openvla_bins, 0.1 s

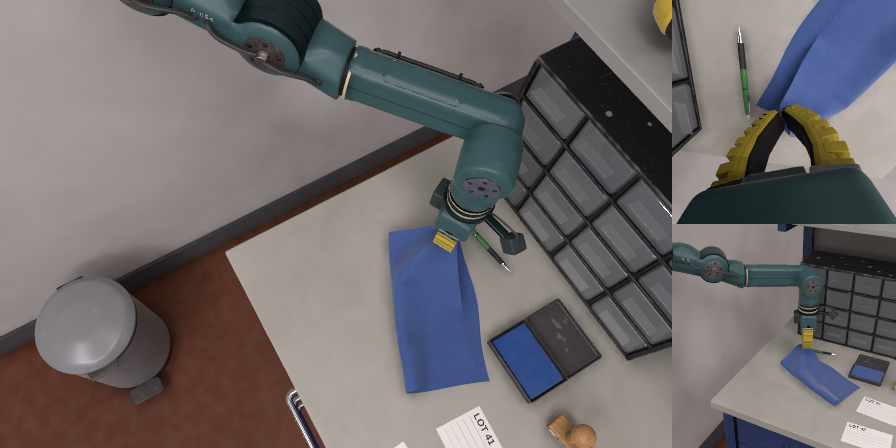R 180 20 856, -1 39 92, -55 77 -33, 2. Camera 863, 1 -39 -92

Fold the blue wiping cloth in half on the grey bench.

129 128 134 128 129 130 14
